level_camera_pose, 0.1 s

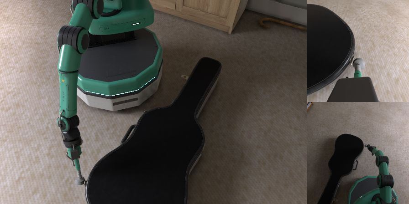R -304 1032 358, 11 79 -60, -93 -14 -35, 40. Camera 1153, 0 80 61, 100 0 0
R424758340511579440407486465040

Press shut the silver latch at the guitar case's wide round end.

R419754344511579440407486465040
